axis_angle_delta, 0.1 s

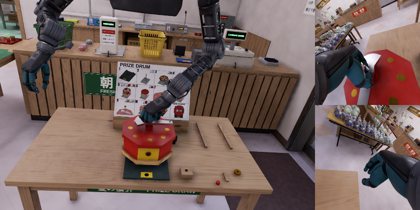R 387 -341 1142, 0 0 -100, 92 -38 0, 22, tips 15 29 124, 24 66 126, 7 65 125, -10 41 66. L 298 83 991, -9 -12 -99, -60 80 -4, 12, tips 17 -24 106, 18 -60 108, 6 -44 68, -10 -41 60. Base. Camera 1110 122 1516, -88 -1 -47, -7 99 10

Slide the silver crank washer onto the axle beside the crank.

right thumb: 0.0 0.0 0.0; index: 0.0 0.0 0.0; middle: 0.0 0.0 0.0; ring: 0.0 -0.1 0.0
left position: 0.0 0.0 0.0; gripper: 1.8; thumb: 0.0 0.5 0.1; index: 0.0 -0.4 -0.1; middle: 0.0 0.0 0.1; ring: 0.0 0.0 0.0
base: 0.0 0.0 0.0
